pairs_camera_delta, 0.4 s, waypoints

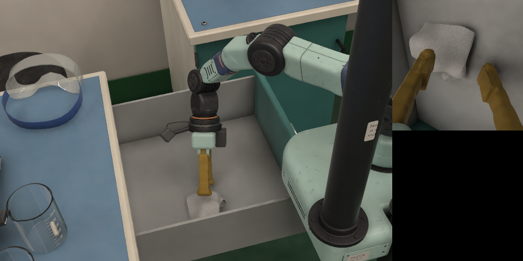R 21 115 1085, 2 97 23, 11 -23 97, 55. Camera 889, -7 -70 -71

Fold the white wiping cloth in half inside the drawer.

position x=-5 y=+16 z=-11 rotation rx=+4.0 ry=-3.6 rz=-3.2 grip=+4
